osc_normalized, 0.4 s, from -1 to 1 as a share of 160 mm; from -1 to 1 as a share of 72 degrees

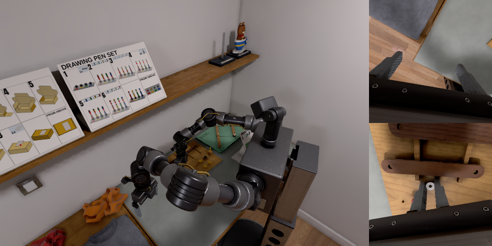R 578 -52 22, 0 0 -100, -3 -100 0, 17. L 447 448 360, 0 0 -100, 0 -100 0, 110. Base. Camera 7 826 1201, 42 -69 -59, -87 -49 -4

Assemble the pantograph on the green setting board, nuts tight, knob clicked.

[-0.003, 0.002, 0.068, 0.000, 0.000, 0.000, 1.00, 0.000, 0.000, 0.000, 0.000, 0.000, 0.000, -1.00, 0.000, 0.000, 0.000]
